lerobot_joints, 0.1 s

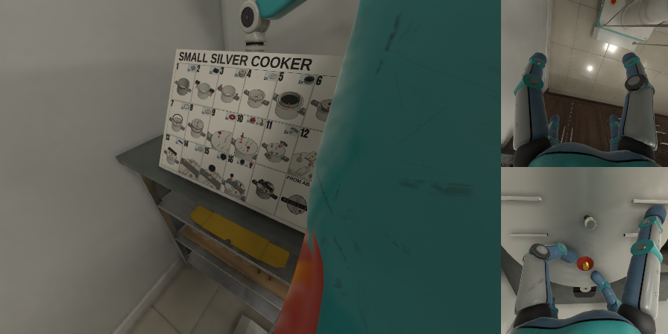R joints 64 88 -88 74 109 -68 -52, 409 -607 115, -5 4 -100, 68 73 0, 31, tips 0 -22 111, 94 0 111, 0 22 111, -92 0 112. L joints 62 82 -69 139 -96 79 -48, 301 297 157, 0 0 -100, -50 -87 0, 126, tips 0 73 123, 73 0 123, 0 -73 123, -73 0 123. Torso joints 503. Base. Head -60 38. Camera 119 -75 289, 39 -68 -62, -87 -50 0
{"right_j1.pos": 63.6, "right_j2.pos": 88.4, "right_j3.pos": -87.8, "right_j4.pos": 74.4, "right_j5.pos": 109.2, "right_j6.pos": -68.1, "right_j7.pos": -52.1, "right_grip.pos": 25, "right_thumb_x.pos": 0.0, "right_thumb_y.pos": -22.1, "right_thumb_z.pos": 111.4, "right_index_x.pos": 93.9, "right_index_y.pos": 0.0, "right_index_z.pos": 110.6, "right_middle_x.pos": 0.0, "right_middle_y.pos": 22.3, "right_middle_z.pos": 111.1, "right_ring_x.pos": -91.9, "right_ring_y.pos": 0.0, "right_ring_z.pos": 112.3, "left_j1.pos": 62.5, "left_j2.pos": 81.8, "left_j3.pos": -69.3, "left_j4.pos": 139.4, "left_j5.pos": -96.2, "left_j6.pos": 79.3, "left_j7.pos": -47.9, "left_grip.pos": 100, "left_thumb_x.pos": 0.0, "left_thumb_y.pos": 72.7, "left_thumb_z.pos": 123.1, "left_index_x.pos": 72.8, "left_index_y.pos": 0.0, "left_index_z.pos": 123.1, "left_middle_x.pos": 0.0, "left_middle_y.pos": -72.8, "left_middle_z.pos": 123.1, "left_ring_x.pos": -72.8, "left_ring_y.pos": 0.0, "left_ring_z.pos": 123.1, "t1.pos": 502.9, "forward.pos": 0.0, "left.pos": 0.0, "turn_left.pos": 0.0, "pan.pos": -59.9, "tilt.pos": 38.0}

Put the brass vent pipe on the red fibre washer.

{"right_j1.pos": 64.0, "right_j2.pos": 89.1, "right_j3.pos": -87.7, "right_j4.pos": 75.6, "right_j5.pos": 108.6, "right_j6.pos": -68.2, "right_j7.pos": -51.3, "right_grip.pos": 25, "right_thumb_x.pos": 0.0, "right_thumb_y.pos": -22.0, "right_thumb_z.pos": 111.5, "right_index_x.pos": 96.3, "right_index_y.pos": 0.0, "right_index_z.pos": 108.3, "right_middle_x.pos": 0.0, "right_middle_y.pos": 22.4, "right_middle_z.pos": 111.0, "right_ring_x.pos": -95.9, "right_ring_y.pos": 0.0, "right_ring_z.pos": 108.3, "left_j1.pos": 62.5, "left_j2.pos": 81.8, "left_j3.pos": -69.3, "left_j4.pos": 139.4, "left_j5.pos": -96.2, "left_j6.pos": 79.3, "left_j7.pos": -47.9, "left_grip.pos": 100, "left_thumb_x.pos": 0.0, "left_thumb_y.pos": 72.7, "left_thumb_z.pos": 123.1, "left_index_x.pos": 72.8, "left_index_y.pos": 0.0, "left_index_z.pos": 123.1, "left_middle_x.pos": 0.0, "left_middle_y.pos": -72.8, "left_middle_z.pos": 123.1, "left_ring_x.pos": -72.8, "left_ring_y.pos": 0.0, "left_ring_z.pos": 123.1, "t1.pos": 502.9, "forward.pos": 0.1, "left.pos": 0.0, "turn_left.pos": 0.0, "pan.pos": -59.8, "tilt.pos": 38.0}
